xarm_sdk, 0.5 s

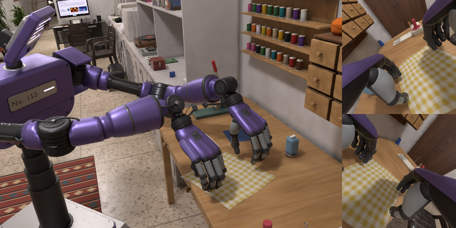R 966 151 62, 1 -1 -100, 95 -31 1, 80, tips 26 29 218, 37 135 219, 7 135 219, -22 136 213, -48 139 191. L 1063 384 61, 1 -1 -100, -91 41 -1, 81, tips 26 -29 218, 36 -135 219, 7 -135 219, -22 -136 213, -48 -140 191. Camera 1422 -812 860, -48 77 -42, 86 50 -9
right.set_servo_cartesian([965.5, 151.4, 61.9, 179.4, 0.2, 71.7])
right.set_gripper_position(404)
right.move_thumb(26.4, 29.1, 217.6)
right.move_index(36.5, 134.9, 219.2)
right.move_middle(7.2, 135.5, 219.1)
right.move_ring(-21.7, 136.1, 212.8)
right.move_little(-47.9, 139.4, 191.0)
left.set_servo_cartesian([1062.9, 384.0, 60.7, -179.5, -0.2, -114.4])
left.set_gripper_position(408)
left.move_thumb(26.5, -28.7, 217.8)
left.move_index(36.4, -135.5, 219.1)
left.move_middle(7.2, -135.4, 218.8)
left.move_ring(-21.7, -136.3, 212.8)
left.move_little(-47.8, -139.6, 190.9)

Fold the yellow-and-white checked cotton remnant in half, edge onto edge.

right.set_servo_cartesian([966.2, 151.9, 51.9, 179.4, 0.1, 71.7])
right.set_gripper_position(407)
right.move_thumb(26.5, 28.9, 217.6)
right.move_index(36.5, 135.6, 219.2)
right.move_middle(7.2, 135.9, 219.1)
right.move_ring(-21.7, 136.0, 212.8)
right.move_little(-48.6, 139.9, 191.4)
left.set_servo_cartesian([1062.6, 385.2, 51.6, -179.5, -0.2, -114.4])
left.set_gripper_position(409)
left.move_thumb(26.8, -28.6, 217.8)
left.move_index(36.3, -135.6, 219.1)
left.move_middle(7.2, -135.4, 218.7)
left.move_ring(-21.7, -136.1, 212.8)
left.move_little(-48.0, -139.1, 191.0)
